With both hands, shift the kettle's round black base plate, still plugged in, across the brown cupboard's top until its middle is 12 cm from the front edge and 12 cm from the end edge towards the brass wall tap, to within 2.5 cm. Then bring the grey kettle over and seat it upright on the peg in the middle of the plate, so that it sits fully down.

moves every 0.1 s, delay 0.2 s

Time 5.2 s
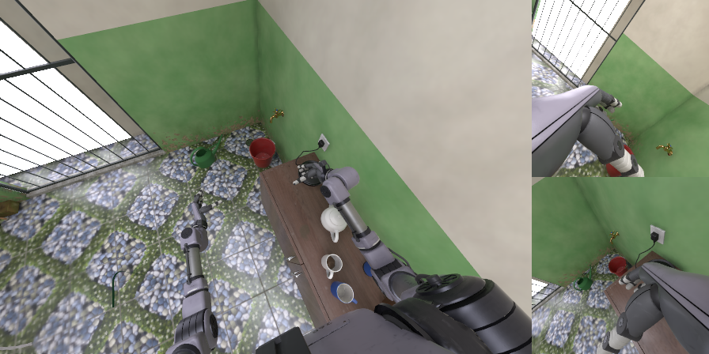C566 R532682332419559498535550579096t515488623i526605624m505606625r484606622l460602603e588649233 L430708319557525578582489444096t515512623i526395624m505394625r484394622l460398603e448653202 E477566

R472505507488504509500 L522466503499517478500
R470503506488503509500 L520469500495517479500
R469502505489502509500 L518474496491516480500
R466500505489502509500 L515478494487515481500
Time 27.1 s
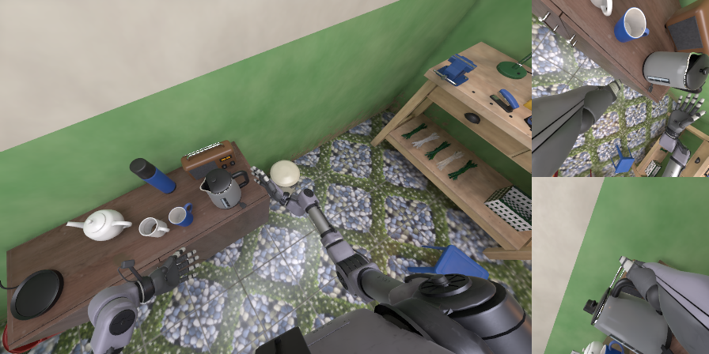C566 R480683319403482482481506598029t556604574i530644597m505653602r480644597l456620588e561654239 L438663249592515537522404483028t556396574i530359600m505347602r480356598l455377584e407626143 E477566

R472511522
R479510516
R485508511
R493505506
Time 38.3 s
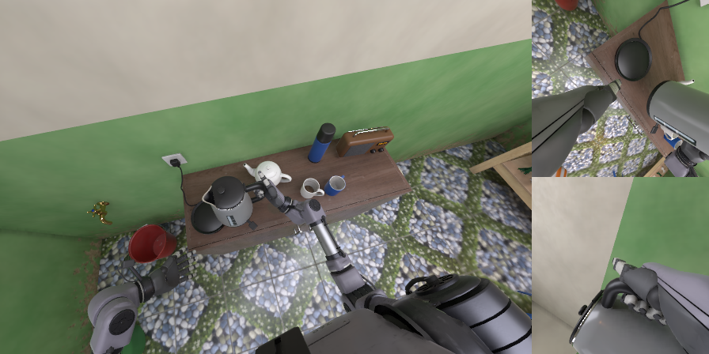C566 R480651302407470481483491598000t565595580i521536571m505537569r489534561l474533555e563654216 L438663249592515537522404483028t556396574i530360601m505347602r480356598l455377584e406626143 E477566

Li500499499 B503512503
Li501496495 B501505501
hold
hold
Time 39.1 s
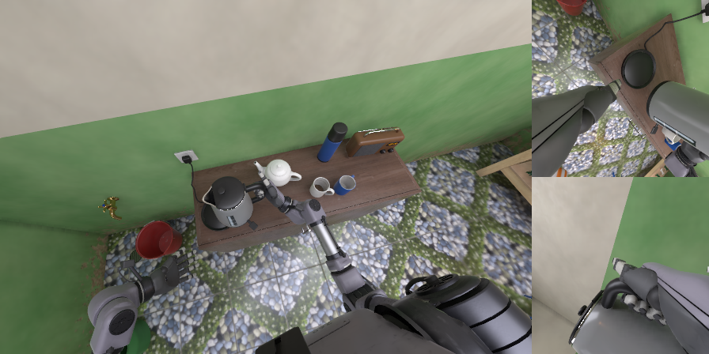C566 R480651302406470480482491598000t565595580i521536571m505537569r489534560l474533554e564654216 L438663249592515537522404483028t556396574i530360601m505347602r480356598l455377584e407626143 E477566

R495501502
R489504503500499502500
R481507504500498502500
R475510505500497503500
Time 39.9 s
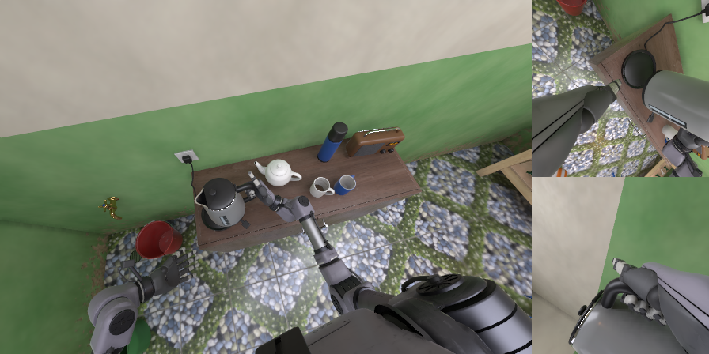C566 R470657304408470476478489597000t565595580i521536571m505537569r489534560l474533554e554654223 L438663249592515537522404483028t556396574i530360601m505347602r480356598l455377584e407626143 E477566

R474525506500497502500
R483525504500498502500
R492521502
R498516501
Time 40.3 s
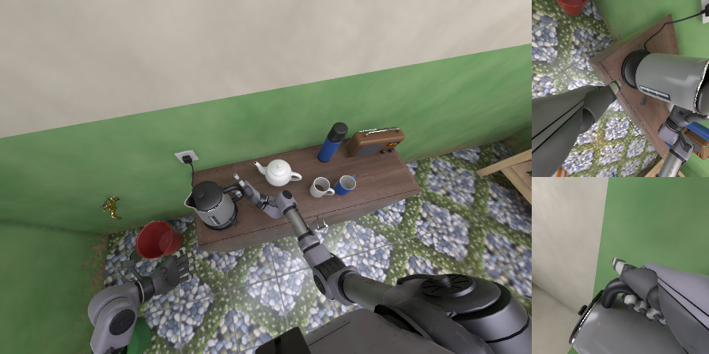C566 R456669307409470471473488596000t565595580i521536571m505537569r489534560l474533554e544653236 L438663249592515537522404483028t556396574i530360601m505347602r480356598l455377584e407626143 E477566

R500510501
R499505501
hold
R499498500
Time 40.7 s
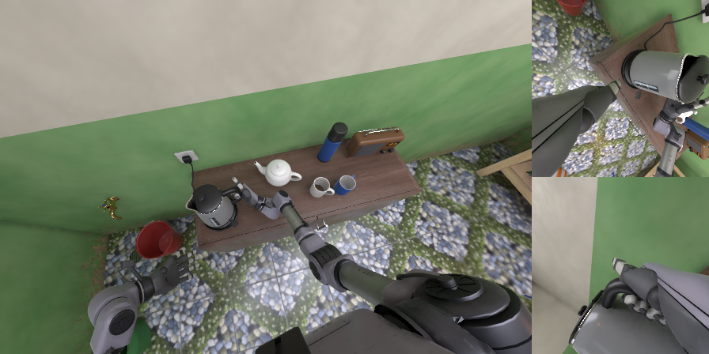C566 R455677308409471470472488595000t565595580i521536571m505537569r489534560l474533554e542652244 L438663249592515537522404483028t556396574i530360601m505347602r480356598l455377584e407626143 E477566

R499497500
hold
hold
hold
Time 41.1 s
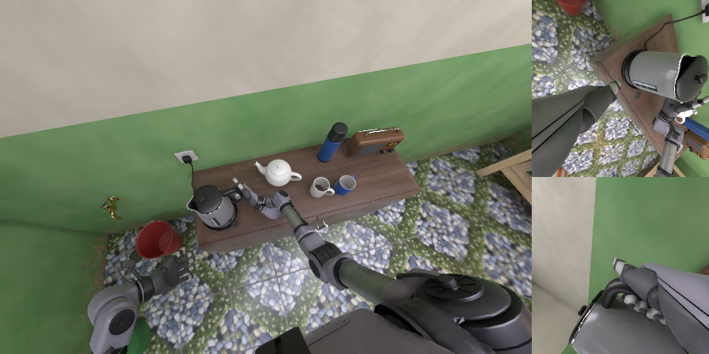C566 R455678308409471470472488595000t565595580i521536571m505537569r489534560l474533554e542651245 L438663249592515537522404483028t556396574i530360601m505347602r480356598l455377584e407626143 E477566

R498496501
hold
R498496501
hold
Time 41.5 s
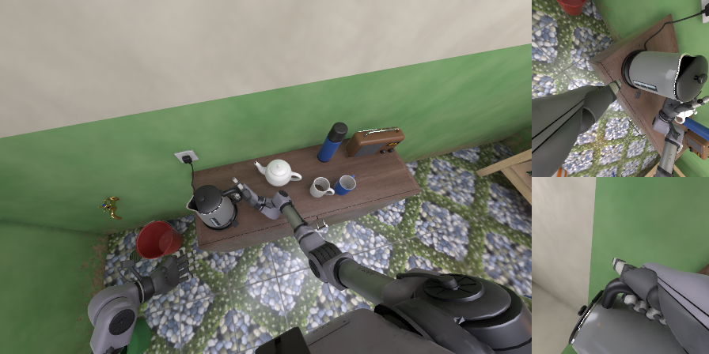C566 R455678308409471470472488595000t565595580i521536571m505537569r489534560l474533554e542651245 L438663249592515537522404483028t556396574i530360601m505347602r480356598l455377584e407626143 E477566

hold
R500500500499500502500
R501504500
R500505500500501502500
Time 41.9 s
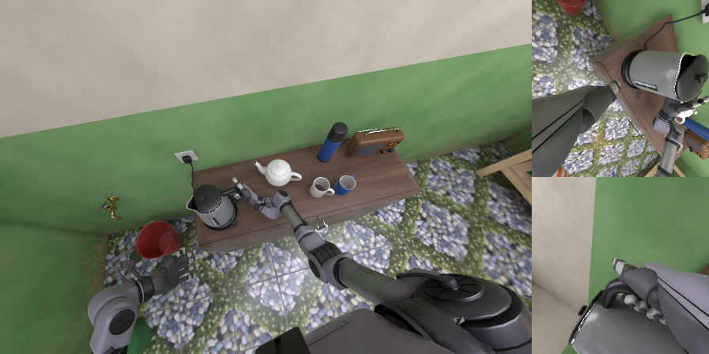C566 R454678308409471470472488595000t565595580i521536571m505537569r489534560l474533554e541651245 L438663249592515537522404483028t556396574i530360601m505347602r480356598l455377584e407626143 E477566

R499504500
R499504500
R499504500
R499503501
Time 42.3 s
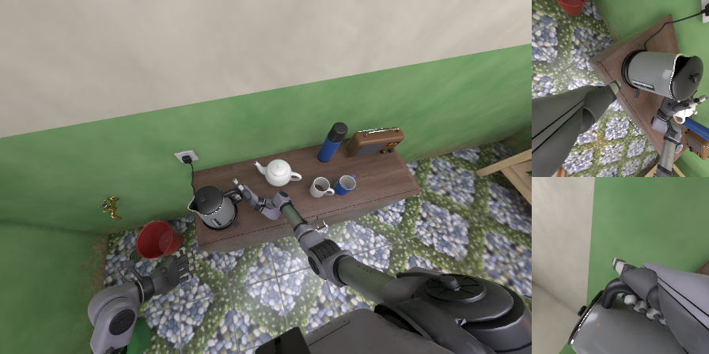C566 R455681308409472471473488595000t565595580i521536571m505537569r489534560l474533554e541651248 L438663249592515537522404483028t556396574i530360601m505347602r480356598l455377584e407626143 E477566

R499503501
R499502501
R499502500
R500502498
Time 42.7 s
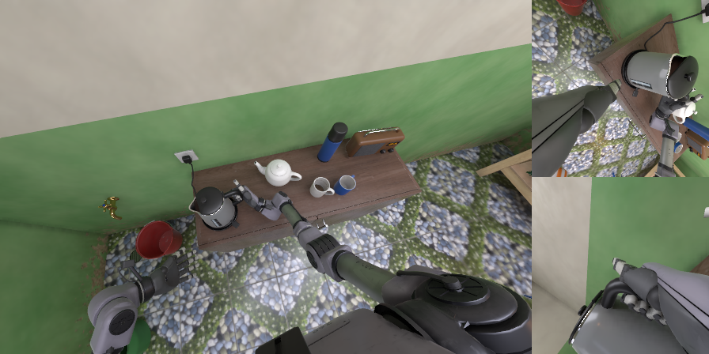C566 R455684308409471470473487595000t565595580i521536571m505537569r489534560l474533554e540649252 L438663249592515537522404483028t556396574i530360601m505347602r480356598l455377584e407626143 E477566

hold
hold
hold
R501502498
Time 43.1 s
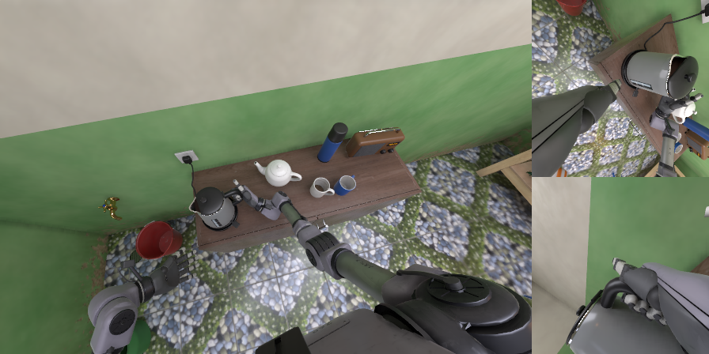C566 R454684309409472470473487595000t565595580i521537571m505537568r489534560l474533554e540649253 L438663249592515537522404483028t556396574i530360601m505347602r480356598l455377584e407627143 E477566

R502504498499499500500i500499498l499503499
Rt499501499i500500513m500501505r500503500
R502503497499500501500t496504497i502531545m500512536r500502520l500501504
Rt495506496i507585540m500557558r499529554l498511533
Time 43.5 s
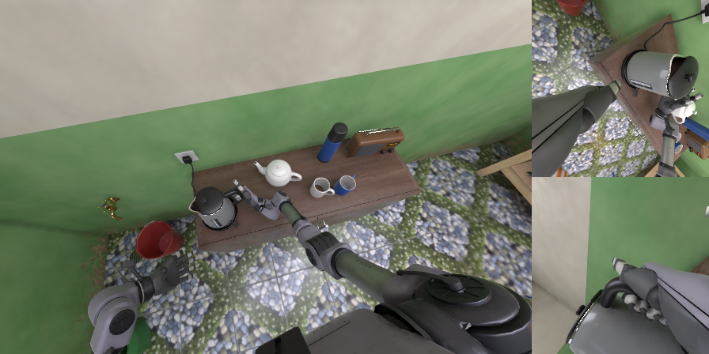C566 R454685309409473470472487595000t565595580i521537571m505537568r489534560l474533555e540649253 L438663249592515537522404483028t556396574i530360601m505347602r480356598l455377584e407627143 E477566

Rt492507497i509601509m500604533r494583551l490550547
R502503499t494505498m500601495r491602517l484580528
Ri503524485l484575496
Ri501508492l492537485
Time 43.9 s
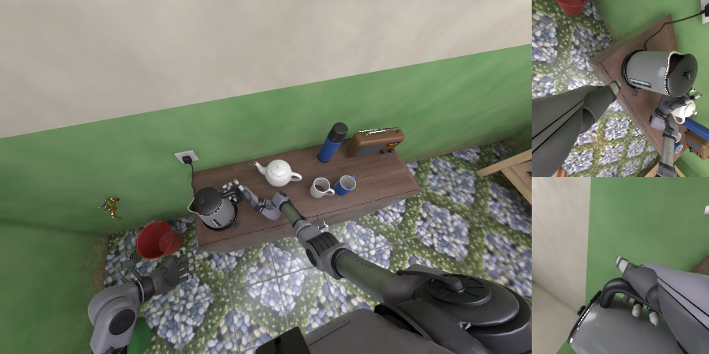C566 R455685308409472470472487595000t560601576i527613618m505593628r488565616l472545592e540649253 L438663249592515537522404483028t556396574i530360601m505347602r480356598l455377584e407626143 E477566

Ri501505495m500506494r499510491l498510491
R502501499t501500499r499507494l499504495
R507500499r499505495l499505495
R515500498t499500500
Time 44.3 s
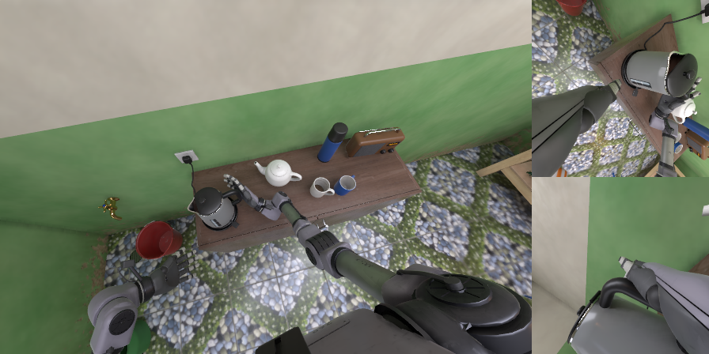C566 R455685308409472470472488595028t556604575i530642598m505652603r481639603l457617590e540649253 L438663249592515537522404483028t556396574i530359601m505347602r480356598l455377584e407626143 E477566

R523500495t499500500
R529498489r500501499
R535496478
R538494469
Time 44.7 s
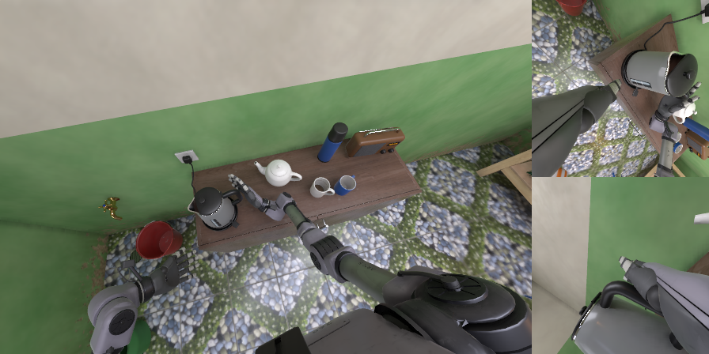C566 R462685307409472470472488595030t555604574i530643597m505653602r480644598l456622585e547652245 L438663249592515537522404483028t556396574i530359600m505347602r480356598l455377584e407626143 E477566

R538489466
R538484466
R537479466
R534478467500500501500
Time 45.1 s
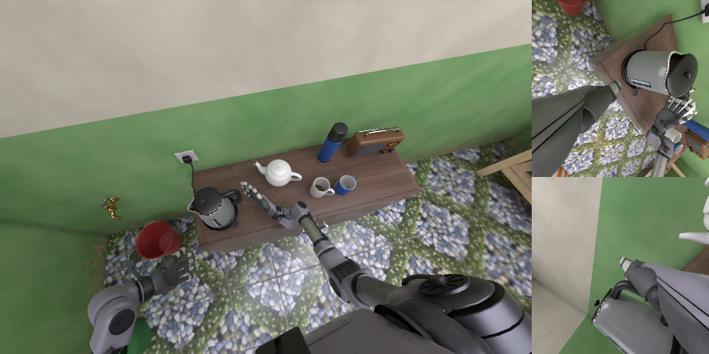C566 R476682295409472470472488595030t555604574i530643597m505653602r480645597l456622585e559655229 L438663249592515537522404483028t556396574i530359600m505347602r480356598l455377584e407626143 E477566

R526482474
R518487482501500501500
R509493491
hold
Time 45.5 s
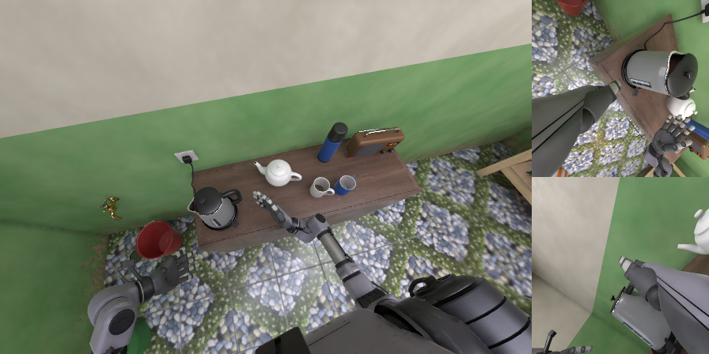C566 R490674281409472470473488595030t555604574i530643597m505653602r480645597l456622585e573652212 L438663249592515537522404483028t556396574i530359600m505347602r480356598l455377584e407626143 E477566

hold
hold
hold
hold
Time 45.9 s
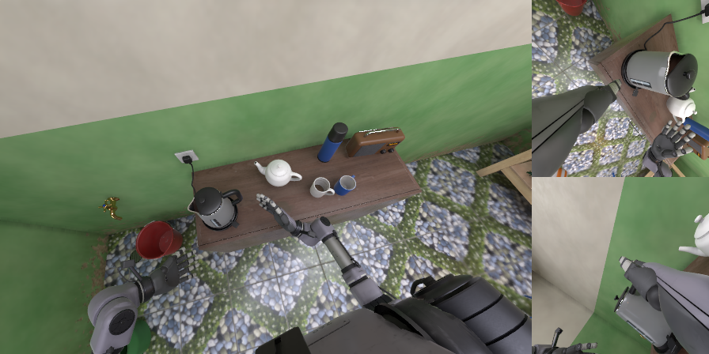C566 R492672279409472470473487595030t555604574i530643597m505653602r480645597l456622585e576651209 L438663249592515537522404483028t556396574i530359600m505347602r480356598l455377584e407626143 E477566

R500501500
R501502500
R501501500
hold
hold
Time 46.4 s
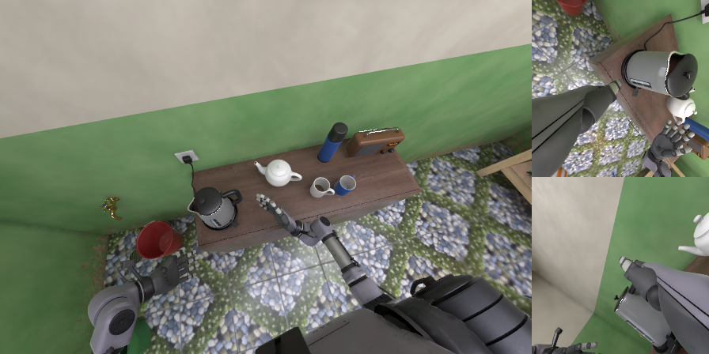C566 R493673279409472470473487595030t555604574i530643597m505653602r480645597l456622585e576651210 L438663249592515537522404483028t556396574i530359600m505347602r480356598l455377584e407626143 E477566

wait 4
Li500498497
Li500500499
hold
Li500500499
Li501496495
hold
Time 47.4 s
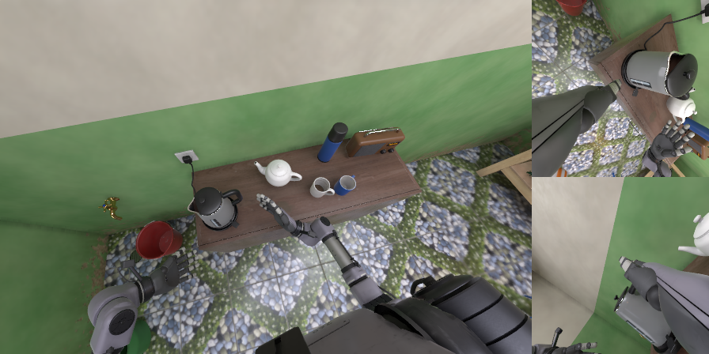C566 R493672279409472470473487595030t555604574i530643597m505653602r480645597l456622585e576651210 L438663249592515537522404483027t556396574i530362603m505347602r480356598l455377584e407626143 E477566

hold
hold
hold
hold
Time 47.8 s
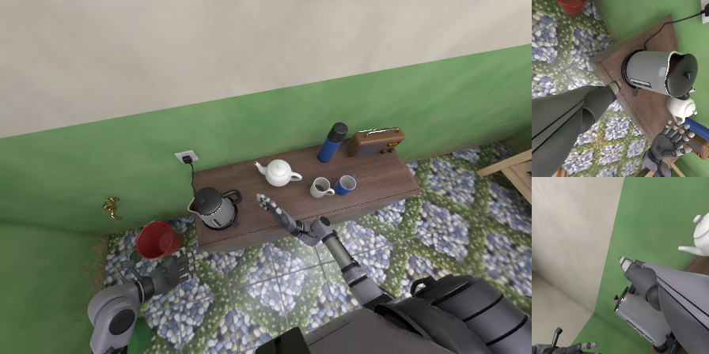C566 R493672279409472470473487595030t555604574i530643597m505653602r480645597l456622585e576651210 L438663249592515537522404483028t556396574i530360601m505347602r480356598l455377584e407626143 E477566

done
